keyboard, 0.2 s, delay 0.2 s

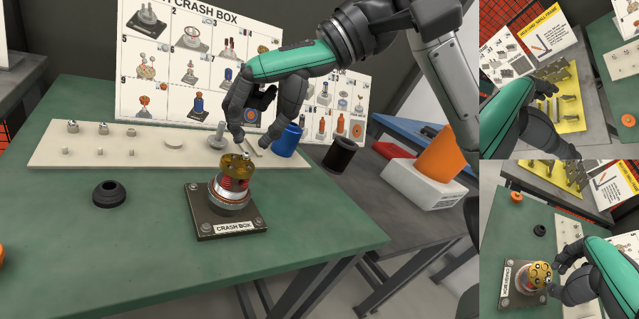R 56 130 284, 0 100 0, -100 0 9, 20, tips 15 30 124, 23 64 125, 6 64 125, -9 40 66, -21 39 59. L -248 -20 73, 0 100 0, 63 0 -77, 96, tips 15 12 123, 21 -106 124, 4 -106 125, -13 -107 122, -28 -104 102. Base. Head -42 14. Camera 265, 15 52 84, 96 -27 0

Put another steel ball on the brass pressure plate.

R> a23 f2 w10 z5
